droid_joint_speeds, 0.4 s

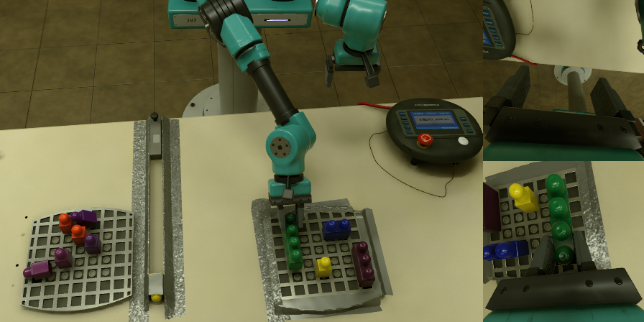R joints -22 86 38 -59 31 56, 937 103 79, 69 5 -72, 7 -100 0, 31. L joints -8 32 97 -24 56 23, 637 255 253, 0 0 -100, 0 -100 0, 94. Camera 1503 -39 1168, -56 2 -83, 2 100 1

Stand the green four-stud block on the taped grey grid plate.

[-0.01, 0.09, -0.14, 0.08, 0.03, -0.09, 1.00, 0.00, 0.00, 0.00, 0.00, 0.00, 0.00, 0.00]
